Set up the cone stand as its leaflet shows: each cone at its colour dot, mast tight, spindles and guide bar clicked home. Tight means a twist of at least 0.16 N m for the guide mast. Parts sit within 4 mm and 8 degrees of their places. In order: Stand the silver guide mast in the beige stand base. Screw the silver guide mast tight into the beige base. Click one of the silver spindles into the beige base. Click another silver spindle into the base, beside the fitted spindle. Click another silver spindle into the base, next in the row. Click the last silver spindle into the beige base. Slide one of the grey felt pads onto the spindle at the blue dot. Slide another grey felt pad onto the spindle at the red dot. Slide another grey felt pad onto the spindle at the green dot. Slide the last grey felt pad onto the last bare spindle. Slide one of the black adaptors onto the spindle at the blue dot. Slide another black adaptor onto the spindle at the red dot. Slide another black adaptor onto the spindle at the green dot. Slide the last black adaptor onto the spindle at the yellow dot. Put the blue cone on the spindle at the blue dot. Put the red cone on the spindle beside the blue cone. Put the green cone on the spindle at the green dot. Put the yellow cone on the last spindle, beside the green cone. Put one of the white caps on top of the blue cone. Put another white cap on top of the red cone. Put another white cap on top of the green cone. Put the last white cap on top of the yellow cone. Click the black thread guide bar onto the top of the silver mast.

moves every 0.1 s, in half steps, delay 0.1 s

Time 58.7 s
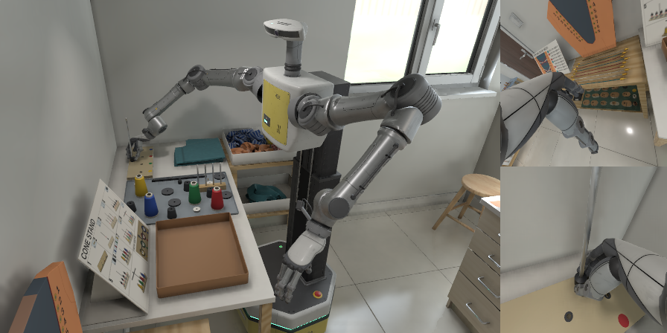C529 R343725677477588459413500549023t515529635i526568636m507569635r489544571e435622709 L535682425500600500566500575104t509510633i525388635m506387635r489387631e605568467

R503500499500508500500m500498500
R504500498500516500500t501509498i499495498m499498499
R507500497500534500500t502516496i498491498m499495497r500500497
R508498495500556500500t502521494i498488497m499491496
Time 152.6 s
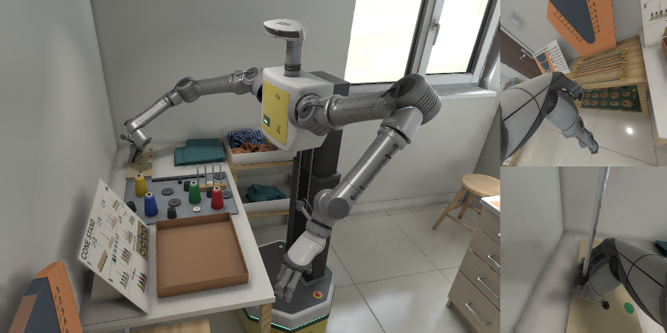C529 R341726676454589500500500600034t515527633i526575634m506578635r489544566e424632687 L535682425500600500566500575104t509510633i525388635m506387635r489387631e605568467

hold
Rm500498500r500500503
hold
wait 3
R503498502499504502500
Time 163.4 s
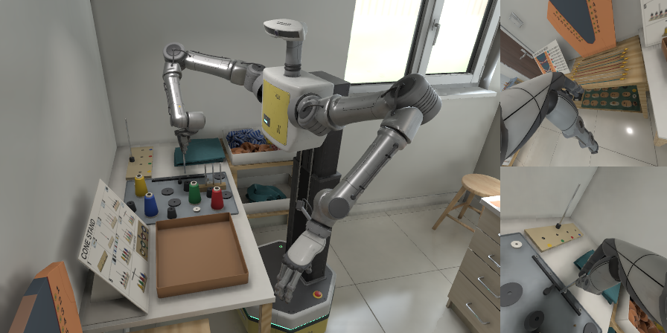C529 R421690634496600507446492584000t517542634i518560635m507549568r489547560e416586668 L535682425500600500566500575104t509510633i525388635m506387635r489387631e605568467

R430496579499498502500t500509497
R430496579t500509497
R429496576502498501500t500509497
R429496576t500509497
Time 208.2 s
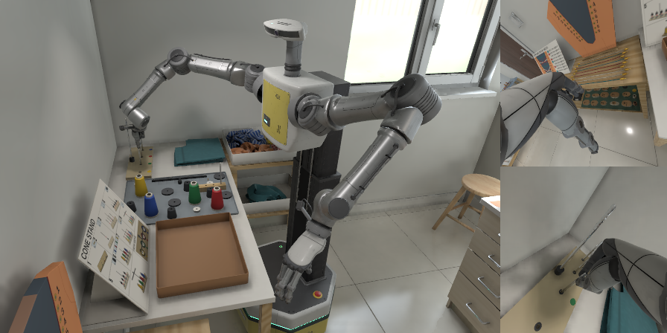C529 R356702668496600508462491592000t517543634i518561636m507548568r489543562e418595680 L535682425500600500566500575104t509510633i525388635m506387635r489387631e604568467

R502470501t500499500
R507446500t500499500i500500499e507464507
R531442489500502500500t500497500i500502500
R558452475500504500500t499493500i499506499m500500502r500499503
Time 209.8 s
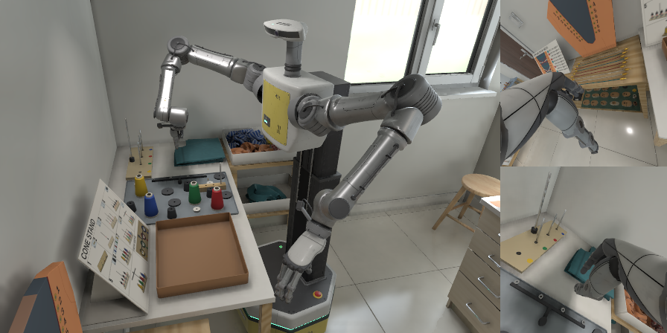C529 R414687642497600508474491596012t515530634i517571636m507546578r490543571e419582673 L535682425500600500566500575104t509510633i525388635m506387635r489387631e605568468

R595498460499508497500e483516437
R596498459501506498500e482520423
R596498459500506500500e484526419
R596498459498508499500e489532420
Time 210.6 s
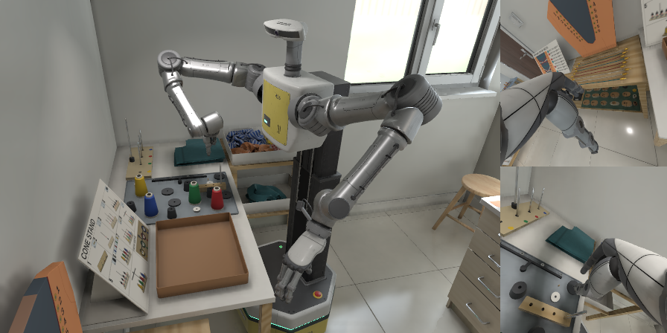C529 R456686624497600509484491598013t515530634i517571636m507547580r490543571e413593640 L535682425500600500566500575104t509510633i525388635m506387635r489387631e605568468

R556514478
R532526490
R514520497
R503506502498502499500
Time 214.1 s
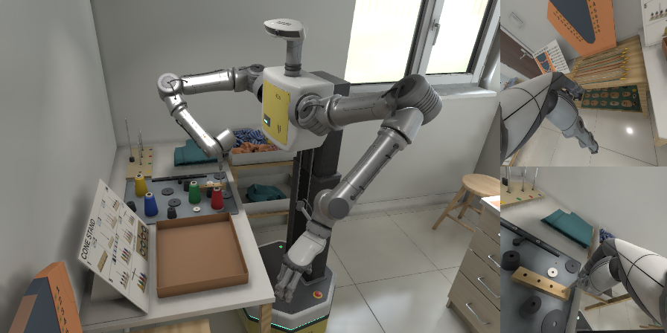C529 R468702618499600509487491599000t517540634i518558636m507547576r490543567e415611625 L535682425500600500566500575104t509510633i525388635m506387635r489387631e605568467

R492448505t500510497m500500497r500501497
R480452509
R444470517t501510497m500500497r500501497
R411492525
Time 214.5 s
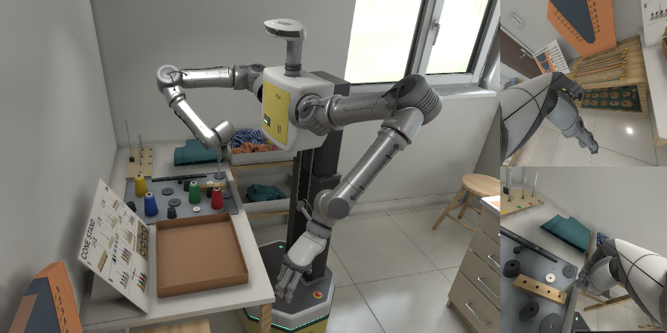C529 R466692619499600509487491599000t517540634i518558635m507547572r490544563e414602629 L535682425500600500566500575104t509510633i525388635m506387635r489387631e605568467

R397500530t501510497m500500497r499501498
R396500532e502458577
R397500530
R396498527t501510497i501491497m500501499r500502499
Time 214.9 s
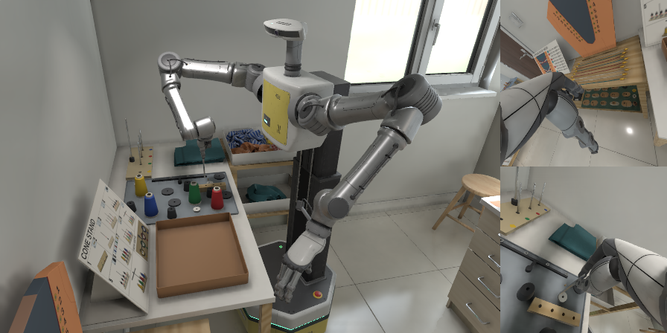C529 R445691624499600509487491599000t517540634i518558635m507548569r489545561e413593648 L534682425500600500566500575104t509510633i525388635m506387635r489387631e605568467

R395498529
R395500529
R395500529499498502500
R395500529
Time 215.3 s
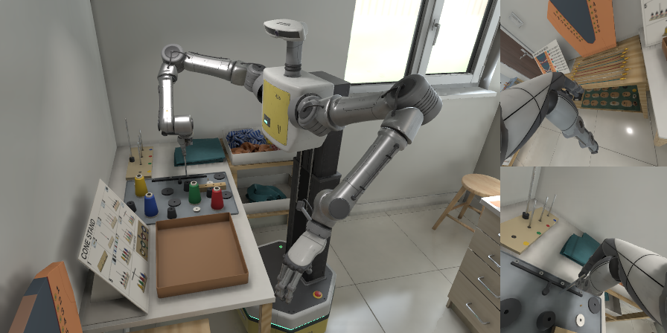C529 R424691629500600509487491599000t517540634i518558636m507548568r489547560e415588661 L535682425500600500566500575104t509510633i525388635m506387635r489387631e605568468

R395500529
R395500529
R395500529e501500503
R395500529
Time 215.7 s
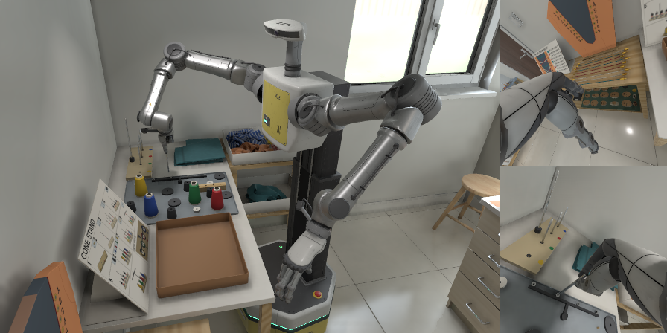C529 R398691636500600508487492599000t517540634i518558636m507548568r489547560e416587668 L535682425500600500566500575104t509510633i525388635m506387635r489387631e605568468

R395500529
R397500530
R400500527t501510497
R410502524t501510497
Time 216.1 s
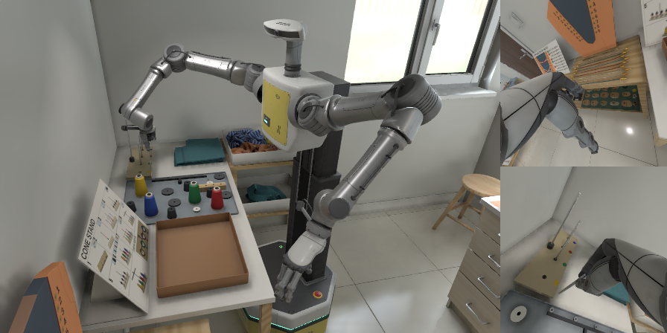C529 R375691642500600508487492599000t517540634i518558636m507548568r489547560e416589667 L535682425500600500566500575104t509510633i525388635m506387635r489387631e605568468

R437512517t501510497
R465520511t501510497
R483514504t501510497
Rt501510497
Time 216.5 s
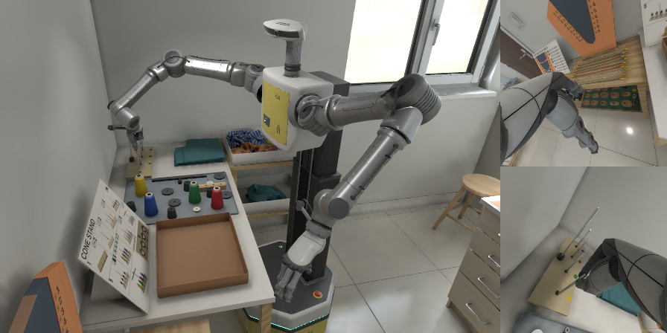C529 R361693645500600508487492599000t517540634i518558636m507548568r489547560e414595664 L534682425500600500566500575104t509510633i525388635m506387635r489387631e605568468

R501500503t501510497
Rt501510497
Rt500510497
Rt500510497
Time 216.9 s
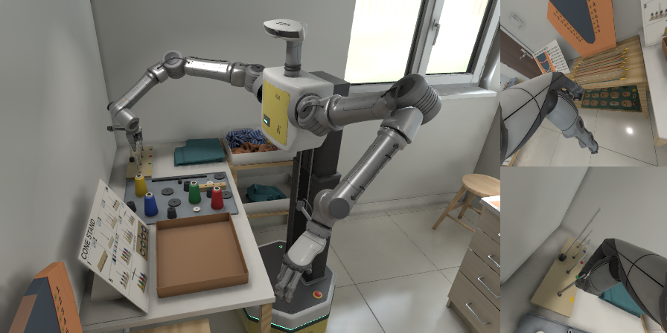C529 R360694645499600508486492599000t517540634i518558636m507548568r489547560e414596664 L535682425500600500566500575104t509510633i525388635m506387635r489387631e605568468

Rr500499500
hold
hold
Rr500499501
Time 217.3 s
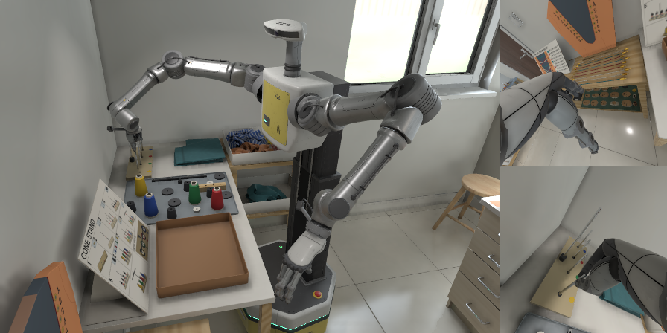C529 R359694645499600508486492599000t517540634i518558636m507548568r489546560e414596664 L535682425500600500566500575104t509510633i525388635m506387635r489387631e605568468

hold
Rr500499501
hold
hold
hold
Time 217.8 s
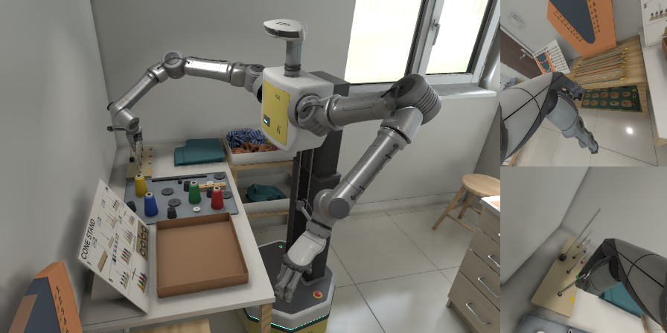C529 R359694645499600508486492599000t517540634i518558636m507548568r489545561e414596664 L535682425500600500566500575104t509510633i525388635m506387635r489387631e605568468

hold
R507506507
R510512511
R507516511
R503516507
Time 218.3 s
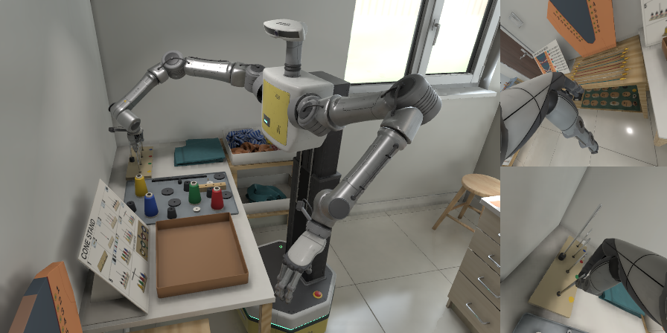C529 R361696647499600508486492599000t517540634i518558636m507548568r489545561e414596665 L535682425500600500566500575104t509510633i525388635m506387635r489387631e605568468

R502514504
R502510501
R502506501
hold
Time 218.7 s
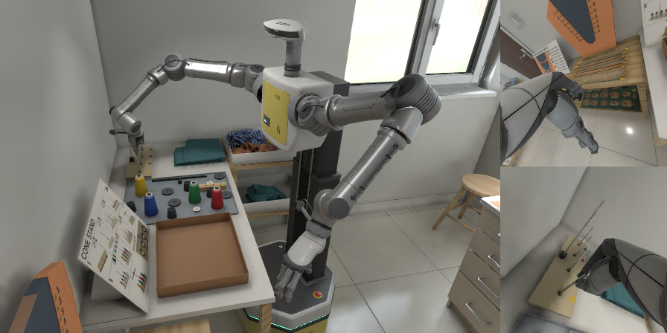C529 R361699647499600508486492599000t517540634i518558636m507548568r489545561e414598664 L535682425500600500566500575104t509510633i525388635m506387635r489387631e605568468

hold
hold
R501502503
R501508503
R502512501
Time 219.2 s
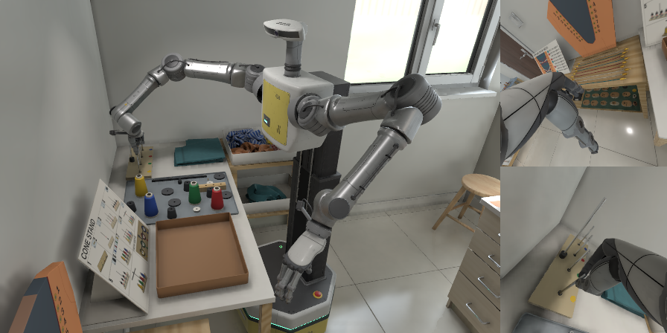C529 R361700647499600508486492599000t517540634i518558636m507548568r489545561e414599664 L535682425500600500566500575104t509510633i525388635m506387635r489387631e605568468

R502510501
R501506503
R502504504
hold
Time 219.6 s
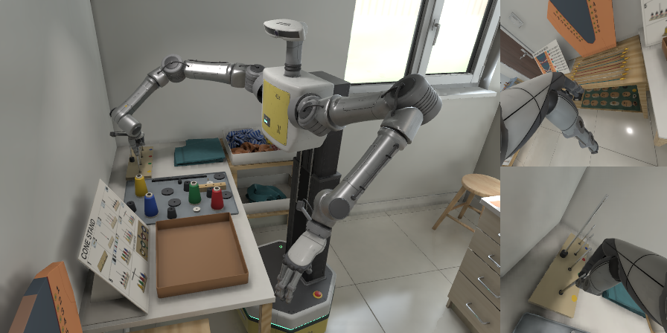C529 R361702647499600508487492599000t517541634i517559636m507548568r489545561e414600664 L535682425500600500566500575104t509510633i525388635m506387635r489387631e605568468

hold
Rt501507498i501493498r500499500
R502500501t500502499i500497499
R502498501t500499500i500501500r500501500
R501494503r500501500
R501472503t500499500
R503444502t500499500i500501500
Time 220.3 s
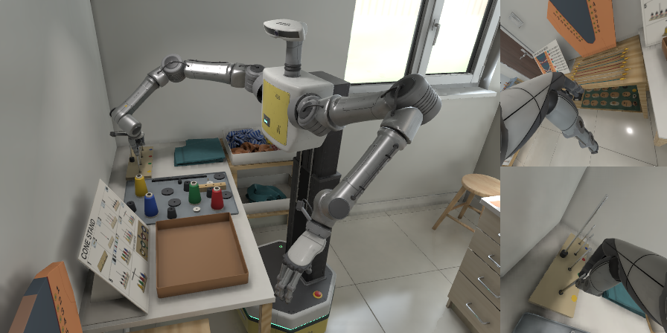C529 R361701647499600508486492599000t517539634i517561636m507549568r489545561e414600664 L534682425500600500566500575104t509510633i525388635m506387635r489387631e605568468

R510422495t500497500i500502499
R520422487t499493500i499507499m500499503r500499503
R541466469497498501500t499491500i499510500m500498505r500499506
R558516452496496502500t499494500m500499508r500499506e497494479
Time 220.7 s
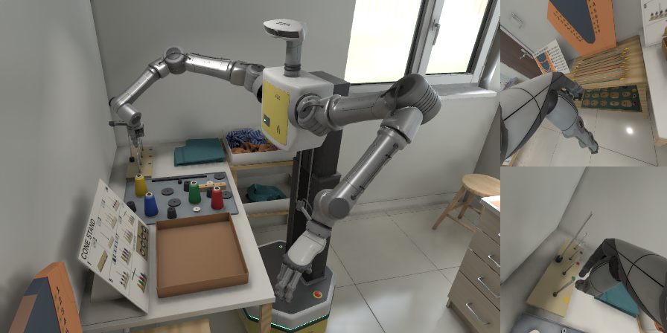C529 R363687645498600508486492599003t516537634i517563635m507548569r489545562e416590668 L535682425500600500566500575104t509510633i525388635m506387635r489387631e605568468

R565542444496496502500m500500505r500499506
R567548445496498502500m500500503r500499504
R569548446496498502500m500500502r500500503
R569546446494496501500m500500502r500500502
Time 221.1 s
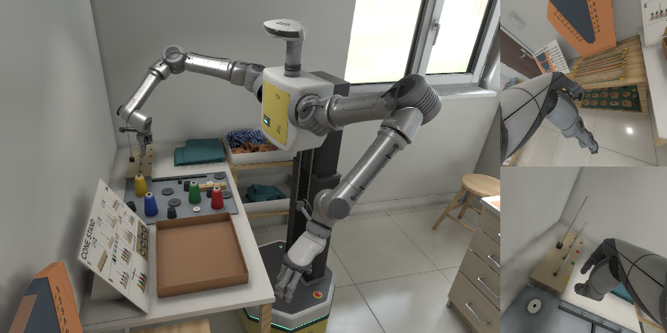C529 R376694633495600505484494599013t515531634i517571636m507547576r489543569e415590663 L535682425500600500566500575104t509510633i525388635m506387635r489387631e605568467

R567546445493496503500m500500502
R566546447495496504500m500500502
R566546447496496502500m499500502
R566548447494496501500m499500502
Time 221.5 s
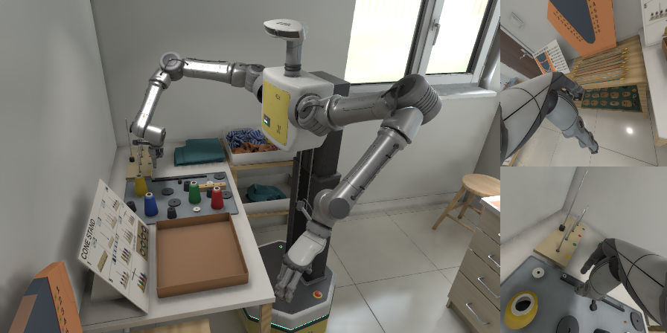C529 R391704621492600502481497598013t515530634i517571636m507547578r489543571e413597654 L535682425500600500566500575104t509510633i525388635m506387635r489387631e605568468

R561546451494496501500
R553540457496498502500
R536538473
R517536487497498501500
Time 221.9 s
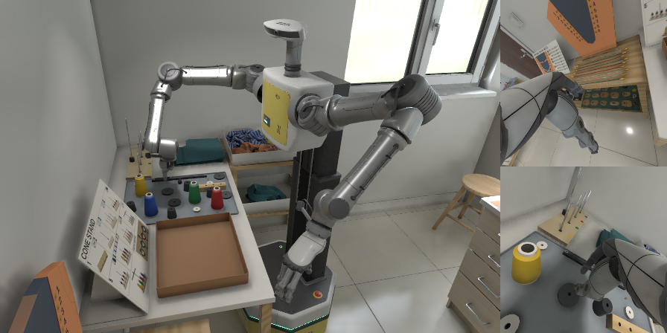C529 R404714609490600499479499598012t515530634i517571636m506546580r489543571e412605644 L535682425500600500566500575104t509510633i525388635m506387635r489387631e605568468

R507522497
hold
hold
hold
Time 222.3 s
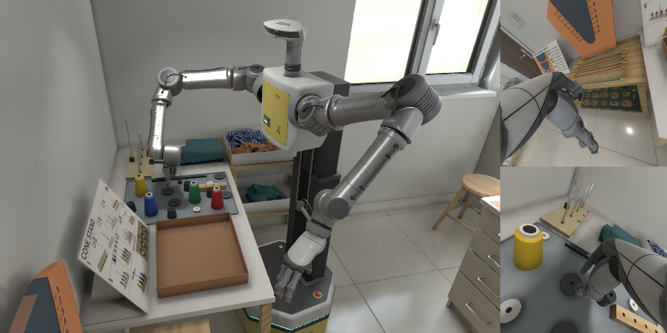C529 R406719607490599498478500597012t515530634i517571636m506546580r489543571e413609641 L535682425500600500566500575104t509510633i525388635m506387635r489387631e605568468

hold
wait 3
R500500504
hold
hold
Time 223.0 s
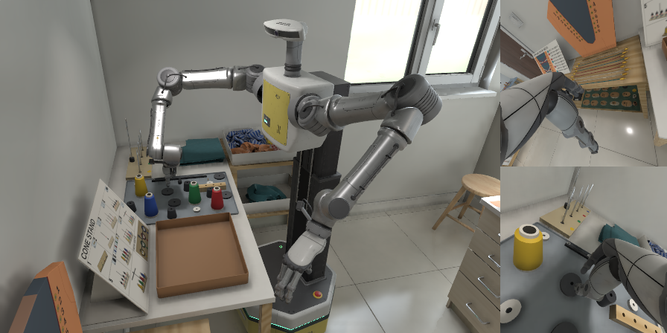C529 R406719607490599498478500597012t515530634i517571636m506546580r489543571e413609641 L535682425500600500566500575104t509510633i525388635m506387635r489387631e605568468

hold
R499506502t500497500i500503500
R496516502t499493500i500506500
R496520502t498490500i499509500
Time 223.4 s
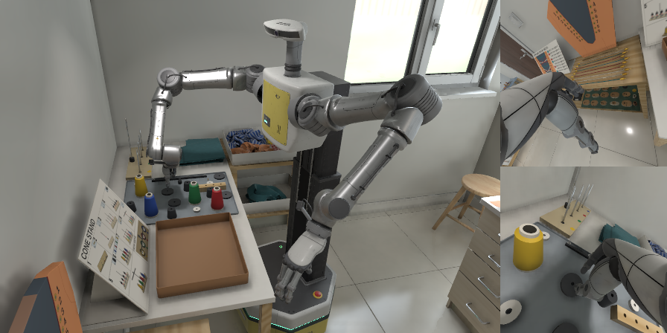C529 R406720607490599498478500597013t515530634i517572636m506547580r489543571e413610641 L535682425500600500566500575104t509510633i525388635m506387635r489387631e605568468

R498520503t498489500i499511500
R498518503t498489500i499511500
R499518502
R499518502
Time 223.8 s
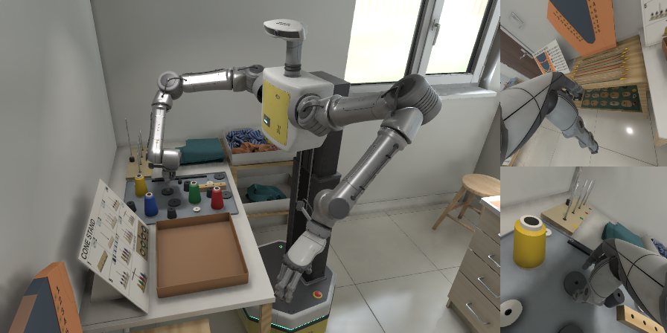C529 R405725607490599498478500597034t513516634i516586636m506547580r489543571e413613640 L535682425500600500566500575104t509510633i525388635m506387635r489387631e605568468

R499520502
R499520502
R499516502
R499510502
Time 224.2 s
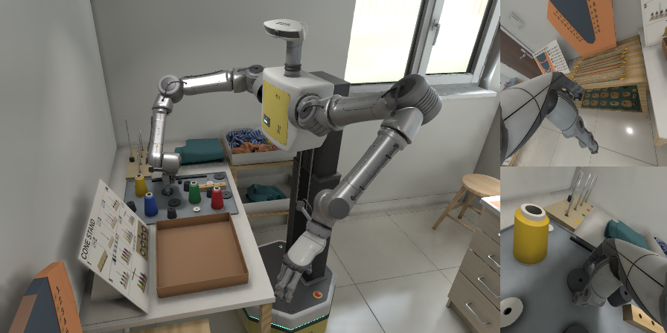C529 R404730607490600498478500598038t512514634i516588636m506547580r489543571e413617639 L535682425500600500566500575104t509510633i525388635m506387635r489387631e605568468

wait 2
Ri501501500
hold
Rt501504500i501497500
Rt500506499i500494499r500500499
Rt501511499i501489499m501500497r500500497
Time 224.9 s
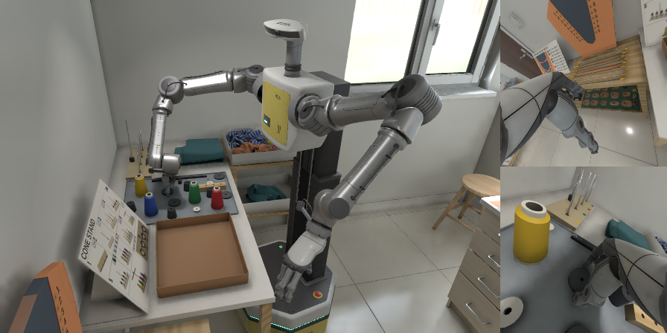C529 R404730607490599498478500597036t513515634i516587636m506547580r489543571e413618639 L535682425500600500566500575104t509510633i525388635m506387635r489387631e605568468

Rt501514498i501486498
Rt500513498m500500496r500500497
Rt501513498i501487498m500500497r500500497
Rt500510499i501489499m500500497r500500497
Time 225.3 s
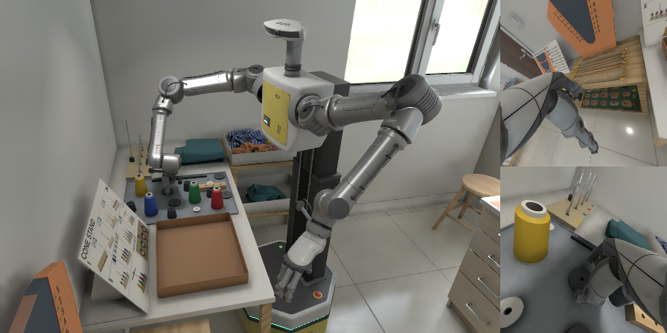C529 R404731607490599498478500597031t513519634i517584635m507547576r489543568e413618639 L535682425500600500566500575104t509510633i525388635m506387635r489387631e605568468

Rt500507499i500492499m500500497r500500497
Rt500505500i500495500m500500497r500501497
R501486503t500504500i500496500m500500497
R501464503t500504500m500501498r500502499e497472501
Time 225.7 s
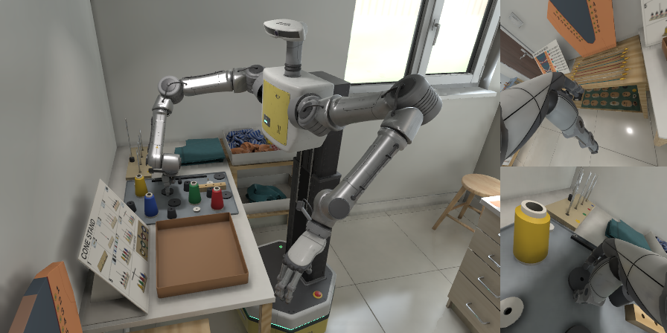C529 R404730607490599498478500597032t513518634i516584635m507547572r489544564e413618639 L535682425500600500566500575104t509510633i525388635m506387635r489387631e605568468

R491452522t500504500m500501500r500501500e495454520
R475452555t500504500
R463458578500502500500t500504500m500500502r500500501
R457462591
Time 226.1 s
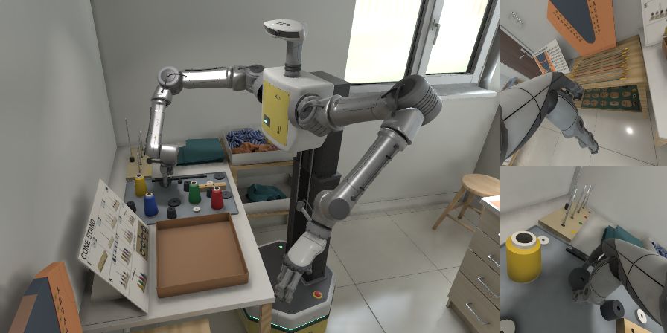C529 R400721615490599497478500597032t513517634i516584636m507548572r489545563e412609645 L535682425500600500566500575104t509510633i525388635m506387635r489387631e605568468

R456462593t500504499i501497499
R456462590t500504499r500500501
R457462591t500504499
R457462591t500504500i500497500
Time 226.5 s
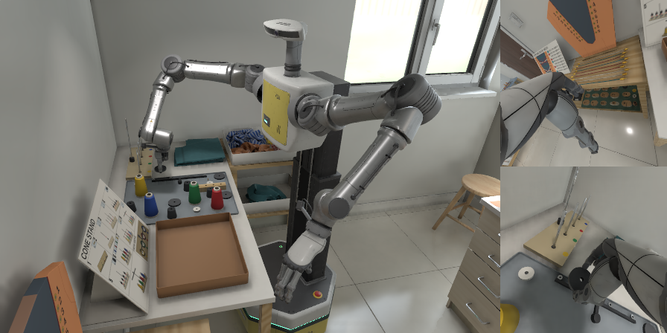C529 R390713635490599497478501598032t513517634i517584635m507548573r489545565e414600663 L535682425500600500566500575104t509510633i525388635m506387635r489387631e605568468

R457462591
R456462593
R456462593e525468558
R456462593
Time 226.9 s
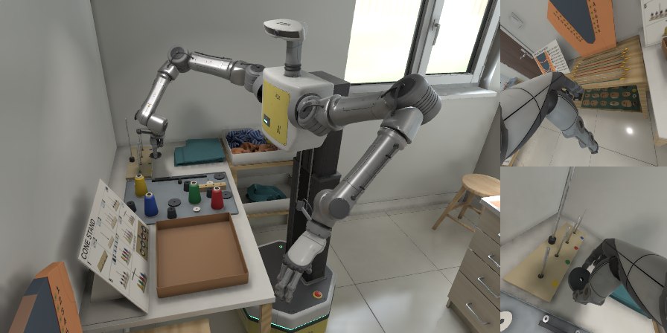C529 R381704655490599497478501598032t513518634i517584635m507548573r489545565e419592680 L535682425500600500566500575104t509510633i525388635m506387635r489387631e605568467

R456460590
R457462591
R456462590
R454462589
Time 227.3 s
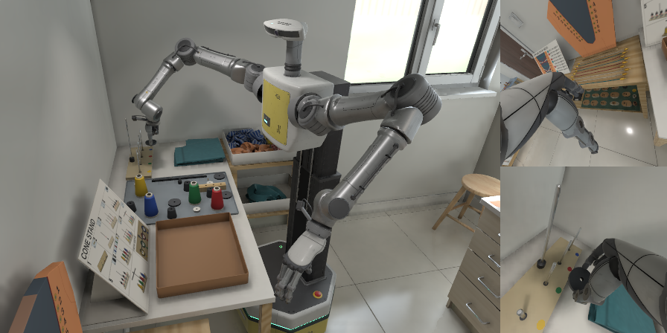C529 R372697672490599497478501598032t513518634i517584635m507548573r489545565e425587692 L535682425500600500566500575104t509510633i525388635m506387635r489387631e604568467

R451460587
R449460586
R445462584
R442462582e504500505
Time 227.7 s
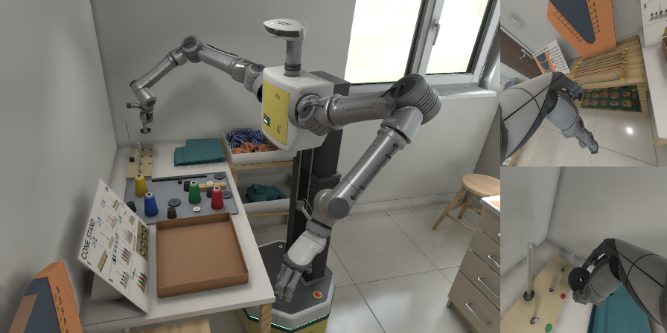C529 R359688694491600497478501598032t513518634i517584635m507548573r489545565e431585701 L535682425500600500566500575104t509510633i525388635m506387635r489387631e604568467

R445478574
R451502564
R466526547
R483538523
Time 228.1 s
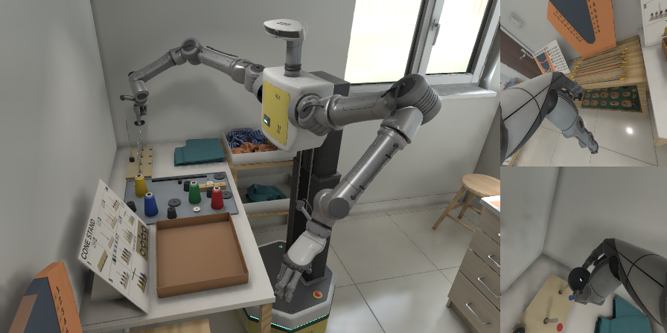C529 R347685709491600497478501598032t513518634i517584635m507548573r489545565e431588701 L535682425500600500566500575104t509510633i525388635m506387635r489387631e605568467

R497534505
hold
hold
hold
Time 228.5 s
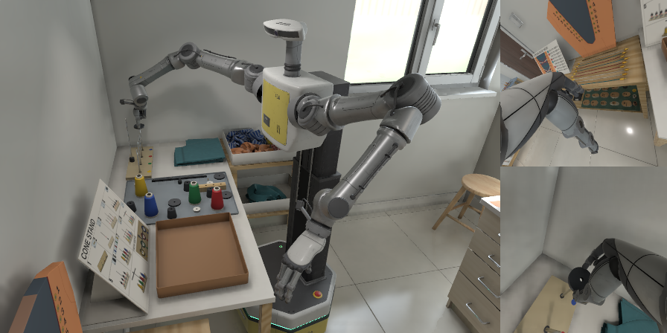C529 R346691711490599497478500598032t513518634i517584635m507548573r489545565e429593700 L534682425500600500566500575104t509510633i525388635m506387635r489387631e605568467

hold
R500500500
hold
hold
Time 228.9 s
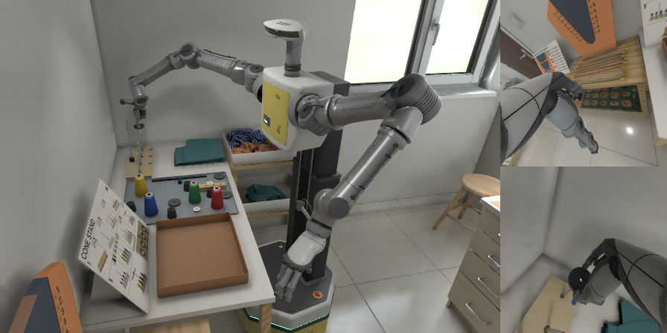C529 R346691711490599497478500598032t513518634i517584635m507548573r489545565e429593700 L535682425500600500566500575104t509510633i525388635m506387635r489387631e605568467

hold
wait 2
R506498499
hold
hold
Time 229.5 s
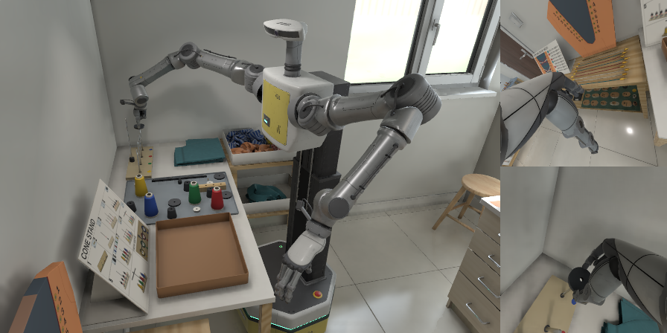C529 R346691711490599498478500598032t513518634i517584635m507548573r489545565e429593700 L534682425500600500566500575104t509510633i525388635m506387635r489387631e605568467

hold
R501508498
R502518497
R504520498
R504520500
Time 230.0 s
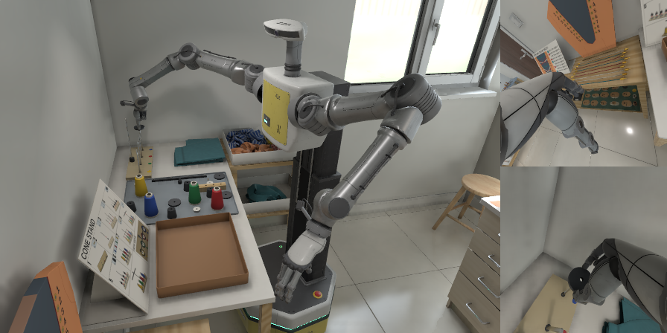C529 R346692710490599497478500598032t513518634i517584635m507548573r489545565e428594699 L535682425500600500566500575104t509510633i525388635m506387635r489387631e605568467

R503524502499500506500
R504532500498500515500
R506538501497500517500
R506540501497500517500
